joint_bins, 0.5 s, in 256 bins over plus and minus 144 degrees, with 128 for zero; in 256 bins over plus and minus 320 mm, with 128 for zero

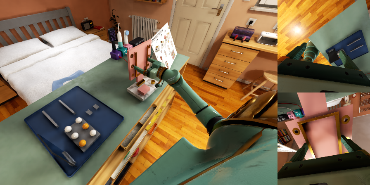R joints 7 33 10 96 -98 25 120, 577 -410 199, 98 22 0, -22 98 0, 108. L joints 130 72 -96 112 -126 144 -134, 371 369 393, 1 0 -100, 87 -50 0, 110. Torso joints 381. Base. Head -36 47. Camera 116 -47 577, 55 -40 -73, -59 -81 0

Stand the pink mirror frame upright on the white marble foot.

127 125 130 124 136 131 115 226 128 128 128 128 128 128 128 255 128 128 128 128 128 128
